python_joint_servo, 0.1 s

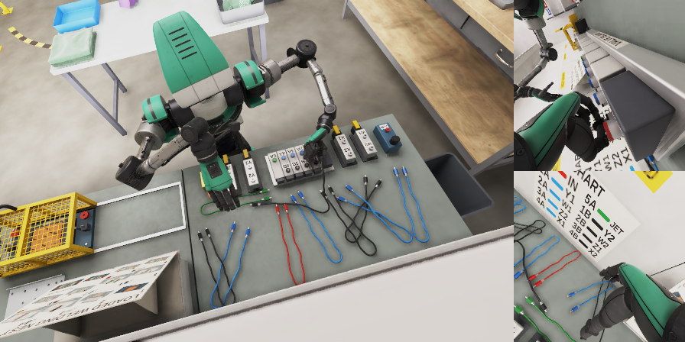R joints 120 26 -60 93 -111 109 -122, 548 -59 290, 0 0 -100, 100 0 0, 96, tips 15 -12 123, 21 106 124, 4 106 125, -13 107 122, -28 104 102. L joints 110 108 -104 122 162 -36 -165, 504 313 82, 93 -21 -29, 22 98 0, 2, tips 19 -34 106, 19 -58 107, 7 -45 63, -10 -43 56, -22 -42 51. Torso joints 130. Base. Camera 883 -40 992, -45 11 -89, 41 91 -9
right.servo_j([2.099, 0.447, -1.045, 1.621, -1.937, 1.910, -2.127])
right.gripper.move(0.096)
right.move_thumb(0.015, -0.012, 0.123)
right.move_index(0.021, 0.106, 0.124)
right.move_middle(0.004, 0.106, 0.125)
right.move_ring(-0.013, 0.107, 0.122)
right.move_little(-0.028, 0.104, 0.102)
left.servo_j([1.927, 1.886, -1.813, 2.129, 2.824, -0.629, -2.872])
left.gripper.move(0.002)
left.move_thumb(0.019, -0.034, 0.106)
left.move_index(0.019, -0.058, 0.107)
left.move_middle(0.007, -0.045, 0.063)
left.move_ring(-0.010, -0.043, 0.056)
left.move_little(-0.022, -0.042, 0.051)
torso.move(0.130)
base.move(0.000, 0.000, 0.000)

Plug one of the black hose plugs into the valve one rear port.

right.servo_j([2.099, 0.445, -1.046, 1.618, -1.938, 1.909, -2.128])
left.servo_j([1.928, 1.881, -1.821, 2.124, 2.829, -0.626, -2.883])
left.gripper.move(0.000)
left.move_thumb(0.022, -0.048, 0.099)
left.move_index(0.022, -0.043, 0.097)
left.move_middle(0.007, -0.044, 0.063)
left.move_ring(-0.011, -0.042, 0.056)
left.move_little(-0.021, -0.042, 0.051)
